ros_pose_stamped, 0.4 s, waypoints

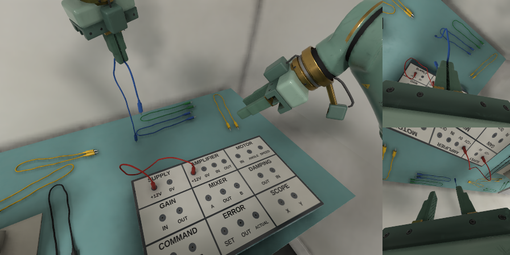R 484 -172 285, 34 51 -79, -83 56 1, 40. L 607 104 363, 26 1 -97, 62 -77 16, 2. Base. Head -7 45. Camera 200 -10 525, 70 -9 -71, -12 -99 0
right_pose: {position: {x: 0.4843, y: -0.1724, z: 0.2850}, orientation: {x: -0.442, y: 0.836, z: 0.154, w: 0.284}}
right_gripper: {position: 0.0403}
left_pose: {position: {x: 0.6070, y: 0.1042, z: 0.3630}, orientation: {x: 0.932, y: 0.338, z: 0.124, w: 0.041}}
left_gripper: {position: 0.0025}
base: {forward: 0.0000, left: 0.0000, turn_left: 0.000}
head: {pan: -0.123, tilt: 0.793}

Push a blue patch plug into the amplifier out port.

right_pose: {position: {x: 0.4920, y: -0.1602, z: 0.2854}, orientation: {x: -0.443, y: 0.835, z: 0.152, w: 0.287}}
left_pose: {position: {x: 0.5814, y: 0.0588, z: 0.4546}, orientation: {x: 0.960, y: 0.200, z: 0.174, w: 0.086}}
left_gripper: {position: 0.0004}
base: {forward: 0.0001, left: -0.0001, turn_left: 0.000}
